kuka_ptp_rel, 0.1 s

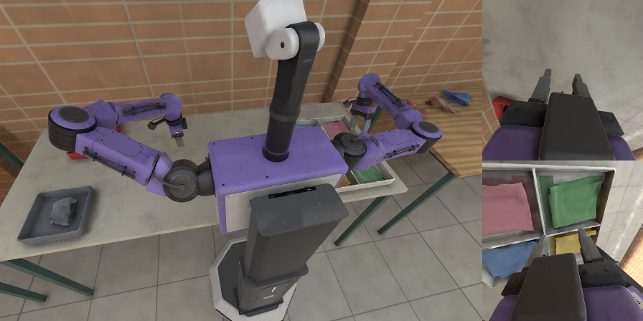R joints 95 94 85 93 -35 -142 138, 344 -568 970, -34 0 -94, -93 -12 34, 60. L joints 144 57 30 123 -59 -73 -16, 450 269 965, 14 -1 -99, -99 -5 -14, 44. Torso joints 754. Base. Camera -306 190 1667, 63 -17 -76, -23 -97 3

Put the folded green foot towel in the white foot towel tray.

R: PTP_REL {A1 0.91, A2 0.81, A3 0.90, A4 1.17, A5 1.08, A6 -0.92, A7 -0.38}
R: GRIP(69.6)
